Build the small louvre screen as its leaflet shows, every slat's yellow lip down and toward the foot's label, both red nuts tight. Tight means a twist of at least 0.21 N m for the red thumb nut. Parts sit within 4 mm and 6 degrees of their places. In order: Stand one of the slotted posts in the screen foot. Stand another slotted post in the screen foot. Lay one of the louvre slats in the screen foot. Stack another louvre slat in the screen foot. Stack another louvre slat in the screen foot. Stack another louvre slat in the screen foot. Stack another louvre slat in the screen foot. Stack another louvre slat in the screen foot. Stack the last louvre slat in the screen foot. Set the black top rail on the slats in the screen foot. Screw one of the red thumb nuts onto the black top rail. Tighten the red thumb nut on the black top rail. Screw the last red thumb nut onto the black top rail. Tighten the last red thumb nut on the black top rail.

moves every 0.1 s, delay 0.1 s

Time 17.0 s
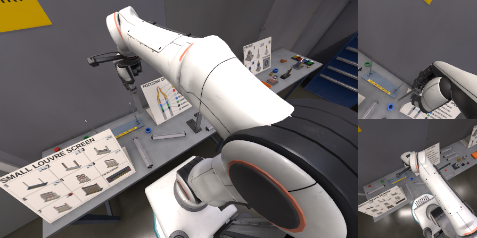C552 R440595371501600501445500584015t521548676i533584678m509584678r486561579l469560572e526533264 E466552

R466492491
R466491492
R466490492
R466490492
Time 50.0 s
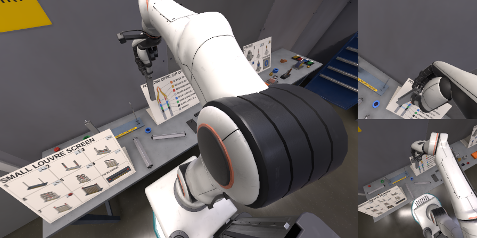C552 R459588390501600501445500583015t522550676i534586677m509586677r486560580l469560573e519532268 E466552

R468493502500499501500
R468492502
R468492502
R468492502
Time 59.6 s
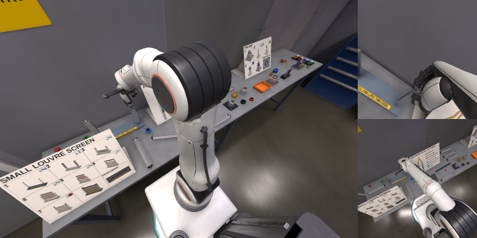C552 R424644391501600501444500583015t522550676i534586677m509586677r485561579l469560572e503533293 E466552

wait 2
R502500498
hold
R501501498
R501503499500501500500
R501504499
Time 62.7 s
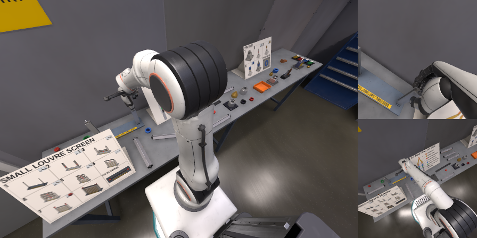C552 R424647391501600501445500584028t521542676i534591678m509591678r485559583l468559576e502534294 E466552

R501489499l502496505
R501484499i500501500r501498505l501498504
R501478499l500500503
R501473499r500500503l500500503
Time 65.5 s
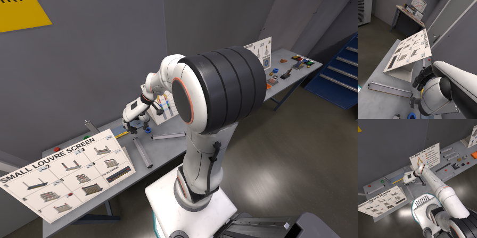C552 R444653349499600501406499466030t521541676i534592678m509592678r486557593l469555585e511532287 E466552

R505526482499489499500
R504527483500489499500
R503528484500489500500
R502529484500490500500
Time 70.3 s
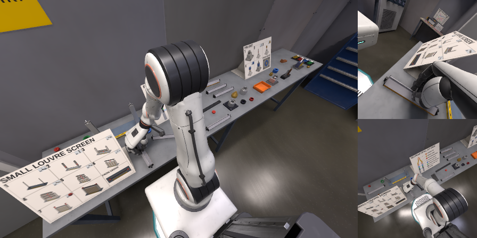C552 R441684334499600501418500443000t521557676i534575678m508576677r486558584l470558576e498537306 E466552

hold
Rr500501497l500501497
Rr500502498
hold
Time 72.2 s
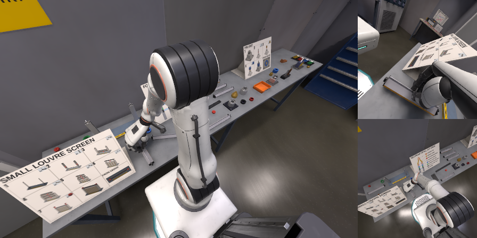C552 R442678335499600501418500443000t521557676i534574678m508576677r486560579l469560572e501536302 E466552

R505490503
R506490503
R506490503
R505490503
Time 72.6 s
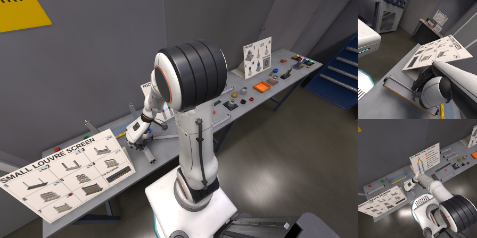C552 R445673337499600501418500443000t521557676i534574678m508576677r486560579l469560572e504534298 E466552

R503492503
R502494502
R502496501
R502497501
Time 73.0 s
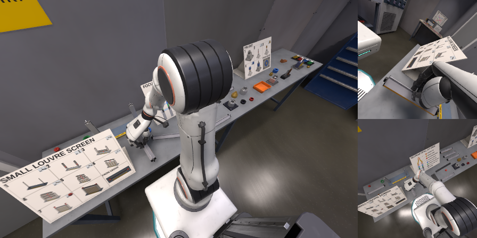C552 R446671338499600501418500443000t521557676i534574678m508576677r486560579l469560572e505534297 E466552

hold
hold
hold
R501498500500501500500
R501496502500502500500
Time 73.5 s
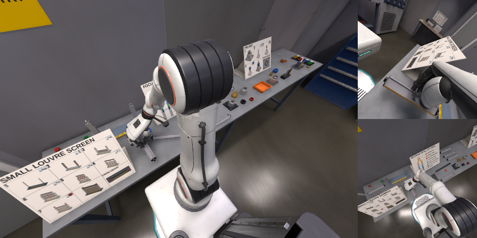C552 R446670338499600501417500444000t521557676i534574678m508576677r486560579l469560572e505534297 E466552

R500492505500503500500
R500489508500504500500
R500487510500505500500
R501485513500506501500
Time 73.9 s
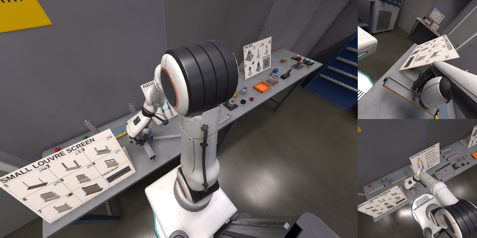C552 R446667341499600501415500448000t521557676i534574678m508576677r486560579l469560572e506533295 E466552

R500481516500508501500
R500478517499510500500
R499476517499511500500
R499476518500510501500
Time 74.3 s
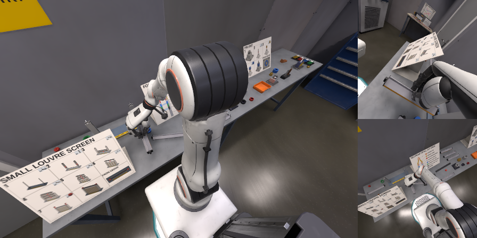C552 R446657349498600500408498462000t521557676i534574678m508576677r486560579l469560572e509533291 E466552

R498476519501511501500
R496477519501512500500
R492480515500513500500
R487481511500514501500
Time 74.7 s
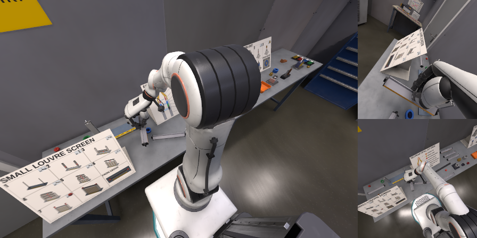C552 R444648357498600500403498477000t521557676i534574678m508576677r486560579l469560572e511532288 E466552

R486482509501515501500t503518494i497489496r499501500
R486482509501516501500
R486481509501516501500
R487480510501516501500
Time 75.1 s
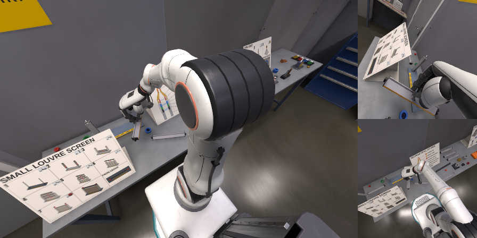C552 R438641361497600500400497501000t521557676i533574678m508576677r485561580l469560572e512532284 E466552

R487481510501515502500
R486481510501515501500
R487482509501516501500
R487482509502516501500
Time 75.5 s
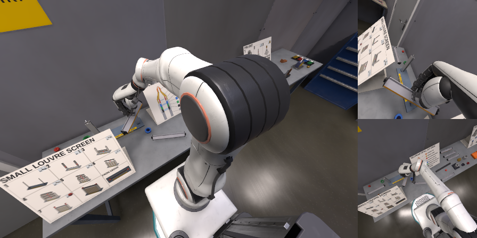C552 R431632367497600501404496528000t521557676i533574678m508576677r485561580l469560572e515531278 E466552

R487483509502516501500
R486485509501515501500
R484490506501515501500
R481495502502516501500
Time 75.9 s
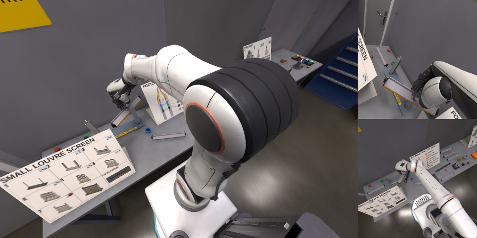C552 R425626371496600503413495550000t521557676i533574678m508576677r485561580l469560572e516531277 E466552

R479496501502515501500
R479496501502513500500
R479496501502513500500
R479497501502514501500
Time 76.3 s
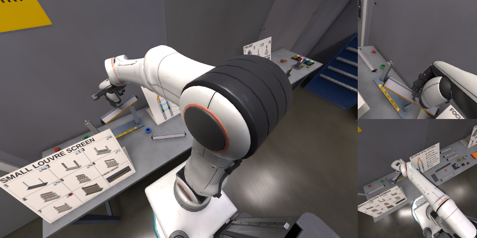C552 R415624372497600505427494568000t521557676i533574678m508576677r485561580l469560572e514531279 E466552

R479497501501514501500
R478497501501514501500
R478497503502514500500
R478500504501511500500
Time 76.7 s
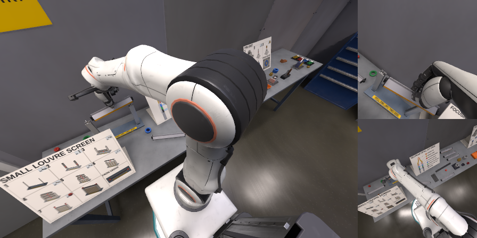C552 R406623373498600507443493582000t521557676i533574678m508576677r485561580l469560572e509532283 E466552

R479504505501508501500
R483509505
R489510503
R495510502
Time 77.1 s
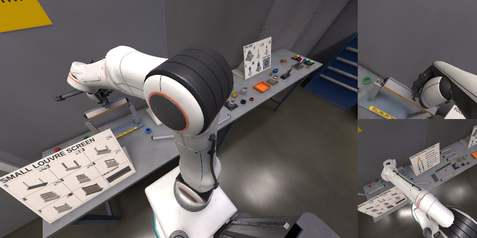C552 R398626375498600508449492586000t521557676i533574678m508576677r485561580l469560572e503533287 E466552

R499508501
R500506500500500500500
R500503500
R500502499
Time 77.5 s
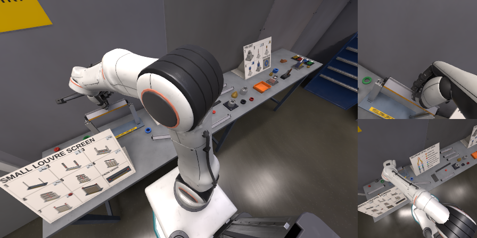C552 R397630375498600508449492586000t521557676i533574678m508576677r485561580l469560572e500533289 E466552

R501503499
R502504499
R502505500
R502505500
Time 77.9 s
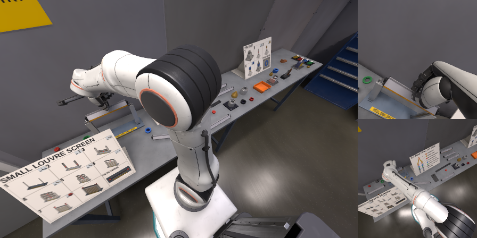C552 R397632375498600508449492586000t521557676i533574678m508576677r485561580l469560572e499533289 E466552

R502504500
R502502500
R502501499
R501500499m500493497
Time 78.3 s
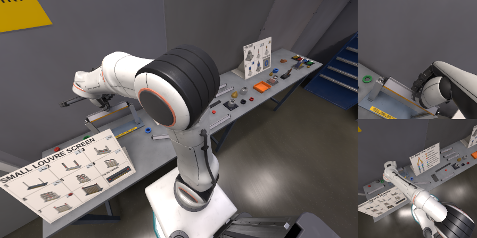C552 R397634375498600508449492586000t521557676i533574678m508576677r485561580l469560572e499534289 E466552

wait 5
R502499500
hold
hold
hold
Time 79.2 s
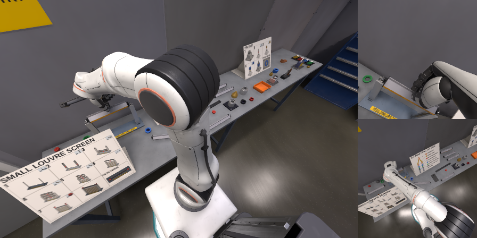C552 R397634375498600508449492586000t521557676i533574678m509576678r485561580l469560572e499534289 E466552

hold
R502499499
R502499499500501500500
R502499500501502501500
hold
R502500500500501500500
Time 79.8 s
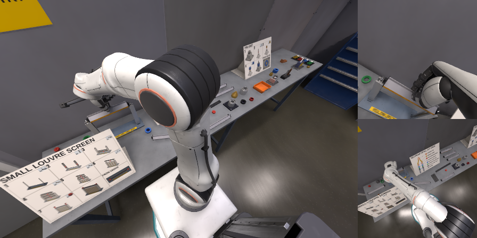C552 R398634375497600509451491586000t521557676i533574678m509576678r485561580l469560572e499533289 E466552

R502500500500501500500
R502501500
R501501500
R501502500
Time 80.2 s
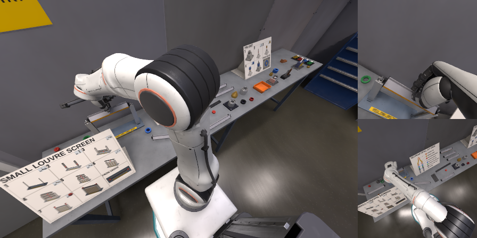C552 R398635375497600509451491587000t521557676i533574678m509576678r485561580l469560572e499533289 E466552

R501502500
hold
R501501500
R501501499
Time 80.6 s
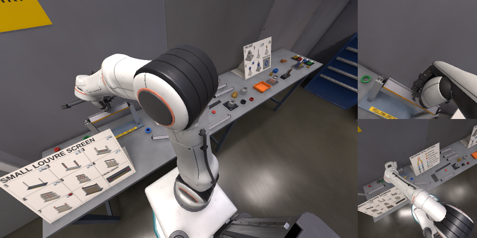C552 R398636375497600509451491587000t521557676i533574678m509576678r485561580l469560572e498534290 E466552

R501501499
R502500500
R502500500
hold
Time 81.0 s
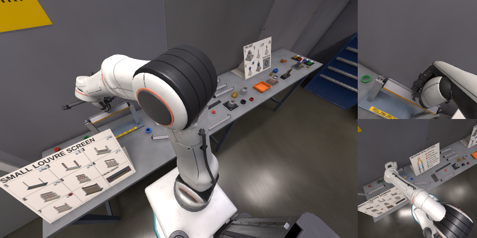C552 R398637375497600509451491587000t521557676i533574678m509576678r485561580l469560572e498534290 E466552

Rt504519493
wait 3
R500499499
hold
R500499500
hold
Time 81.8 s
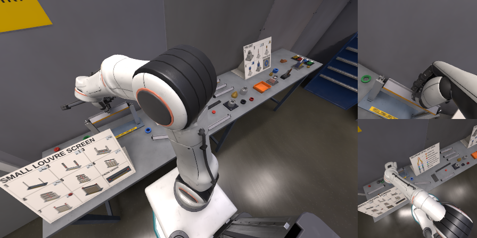C552 R397637375498600509451491587000t521557676i533574678m509576678r485561580l469560572e498534290 E466552

R500499500
R500500500
R501501500
hold
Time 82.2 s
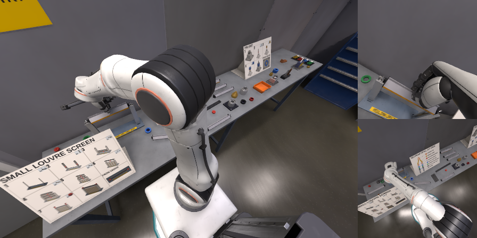C552 R397637375498600509451491587000t521557676i533574678m509576678r485561580l469560572e498534290 E466552

R502500500
R502500500
R501500500
R501500500
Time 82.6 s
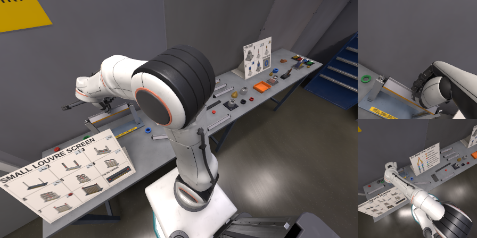C552 R397638375497600509451491587000t521557676i533574678m509576678r485561580l469560572e497534290 E466552

hold
hold
hold
R501500500
R501502500
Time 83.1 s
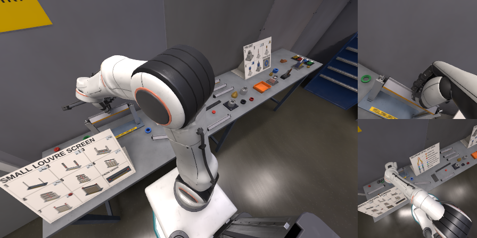C552 R397638375497600509451491587000t521557676i533574678m509576678r485561580l469560572e497534290 E466552

R501506499
R501509499499501500500
R502512500499501499500
R502515501
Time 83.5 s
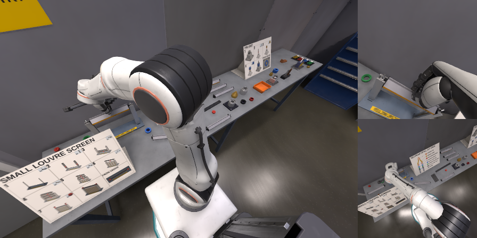C552 R397641375497600508452492587000t521557676i533574678m509576678r485561580l469560572e496534291 E466552

R501516500499500500500
R501516500499500500500
R501516501499500499500
R502516500499500499500
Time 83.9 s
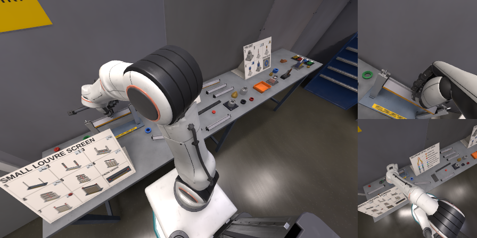C552 R397649375499600506452494587000t521557676i533574678m509576678r485561580l469560572e492536294 E466552

R501517500
R500516501499500500500
R500516501
R500514501499500499500
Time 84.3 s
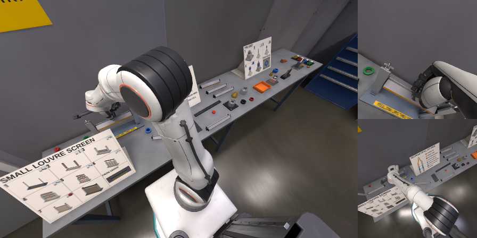C552 R397656376500600505452496587000t521557676i533574678m509576678r485561580l469560572e489537296 E466552

R501515500499500499500i498491496m499492496
R500516500499500500500
R499516500499500500500
R499516501499500499500
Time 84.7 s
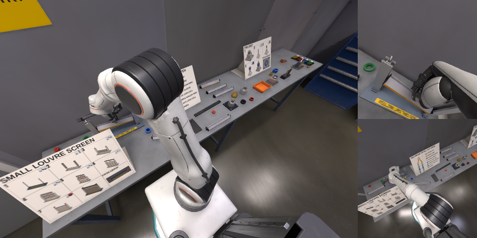C552 R397663376501600503452498588000t521557676i533574678m509576678r485561580l469560572e485539299 E466552

R500516501499500499500
R500517501
R500517500499500500500
R500517500
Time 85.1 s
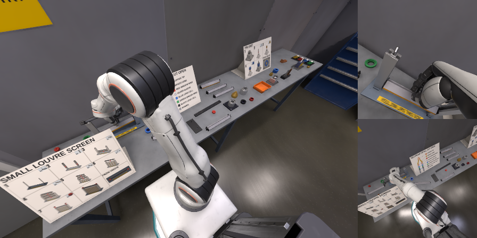C552 R397672376503600501451500587000t522556677i533573677m509575677r485561580l469560572e480542303 E466552

R500517501499500500500
R501516501i499493497m500494498
R501512501
R500509500
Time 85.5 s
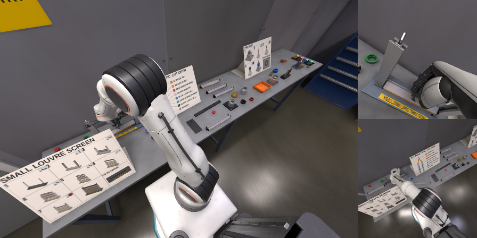C552 R397678376504600500451502587000t522555677i533572677m509575677r485561580l469560572e477544305 E466552

R500506500
R500504500500500500500
hold
hold
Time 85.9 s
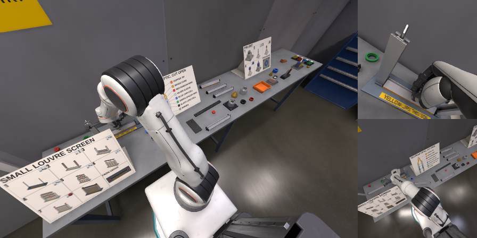C552 R396681376503600500451502587000t522556677i534572677m509574677r485561580l469560572e476545306 E466552

hold
R501503500t502511497i499497499m500497499
R501502499t501500500i500499500m500499500
R501501499t500499500i500501500m500501500
R501499499t500499500i500502500m500502500
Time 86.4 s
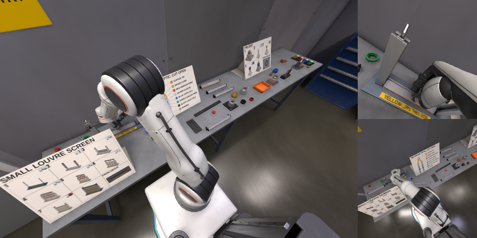C552 R397681376503600500451502587000t521553677i534573677m509575677r485561580l469560572e476545306 E466552

R502497499t500499500i500503500m500503500
R502493499t500498500i500503500m500503500
R501488499499500500500t500492499i500510500m500509500r500499502l501498504
R500484498t500489499i500514500m500513500r500497509l500498504
